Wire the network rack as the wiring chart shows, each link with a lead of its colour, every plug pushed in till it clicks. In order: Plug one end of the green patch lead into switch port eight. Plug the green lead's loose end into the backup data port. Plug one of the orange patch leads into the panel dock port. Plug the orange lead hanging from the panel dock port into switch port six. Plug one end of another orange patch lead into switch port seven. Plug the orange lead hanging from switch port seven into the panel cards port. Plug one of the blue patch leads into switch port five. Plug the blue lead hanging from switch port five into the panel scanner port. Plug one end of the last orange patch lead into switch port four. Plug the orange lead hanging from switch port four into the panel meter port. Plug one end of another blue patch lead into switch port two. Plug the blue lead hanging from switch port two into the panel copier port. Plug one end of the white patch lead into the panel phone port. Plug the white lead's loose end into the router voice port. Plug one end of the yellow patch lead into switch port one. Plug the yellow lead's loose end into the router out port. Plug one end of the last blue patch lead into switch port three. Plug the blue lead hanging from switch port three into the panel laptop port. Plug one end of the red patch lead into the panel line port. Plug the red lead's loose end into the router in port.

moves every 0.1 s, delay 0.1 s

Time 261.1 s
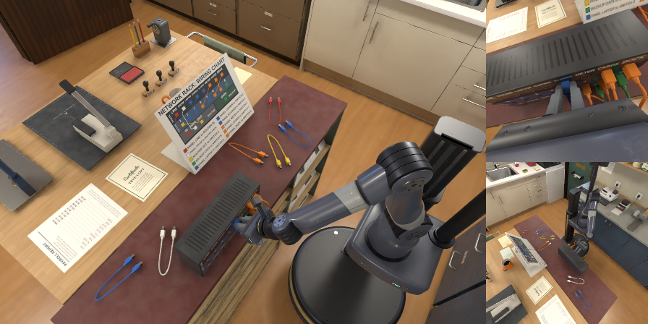C556 R499753365441570540556500583015e595654354

hold
hold
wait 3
R502498499
R503496498
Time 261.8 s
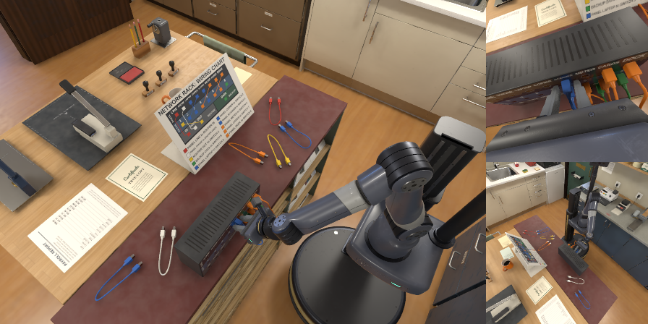C556 R499753365441570540556500583029e595654354

R506492496
R508489495
R511487493
R514487491
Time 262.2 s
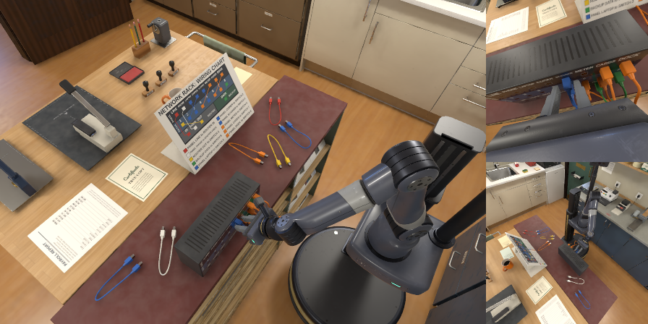C556 R502750363441570540556500583029e598653354

R517486489
R518485489
R514488492
R509494495
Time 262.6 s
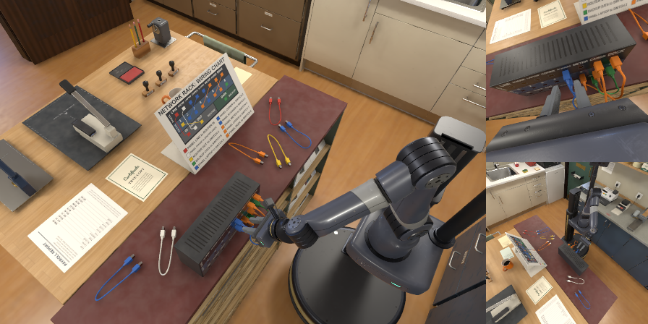C556 R508744359441570540556500583029e606650354

R504497497
hold
hold
hold
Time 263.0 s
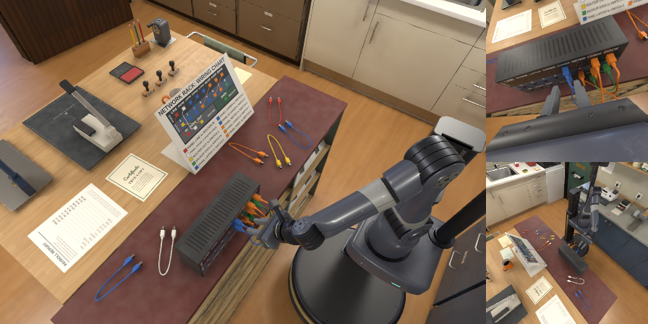C556 R511742357441570540556500583029e609649354

R500498501
R500492501e500492500
R501484500e499483500
R500478500e500478500
R500473500e503478501
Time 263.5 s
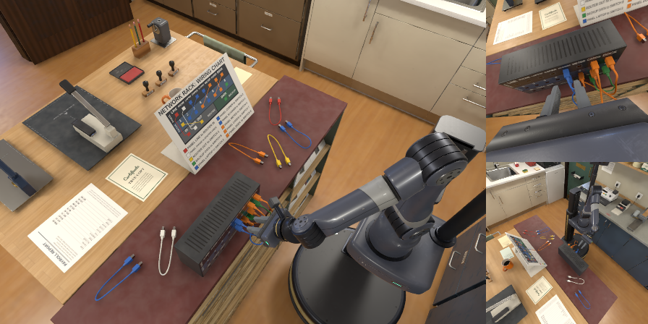C556 R511738358441570540556500583029e609646354

R500475500e502479501
R501479500e500479500
R500480500e499479500
R500479500e500479500
